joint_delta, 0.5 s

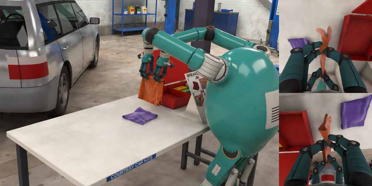R joints 120 16 -87 76 101 -77 -9, 445 144 202, 18 3 -98, -5 100 2, 0, tips 0 1 143, 12 14 143, -12 12 147. L joints 117 47 -104 75 -62 78 -43, 547 146 197, -2 2 -100, 5 -100 -2, 0, tips 0 -2 142, 12 -15 143, -12 -13 147. Torso joints 476. Base. Camera -873 1507 717, 70 -64 -30, -67 -75 4

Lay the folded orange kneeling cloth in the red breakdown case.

R457546437589448534532500t500521486i500489496m500474488 L443423516457489428520500t500479485i500510496m500525489 B500500500
